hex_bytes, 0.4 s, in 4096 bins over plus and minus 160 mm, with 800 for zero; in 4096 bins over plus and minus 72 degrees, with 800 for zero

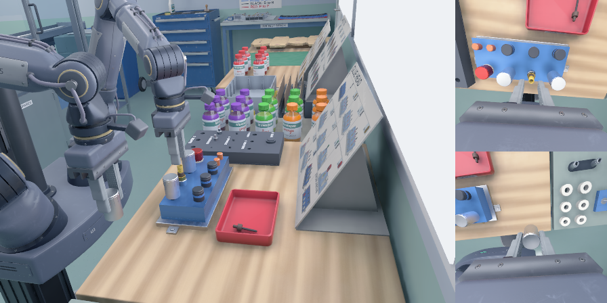R -237 353 561, 0 100 0, -25 0 -97, 33. L -145 386 786, 0 100 0, -22 0 -98, 28. Base. Camera 475, -3 44 90, 100 7 0

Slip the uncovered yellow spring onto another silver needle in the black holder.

800800800800800800FFF7F980694E7F57F7800BF4800800800
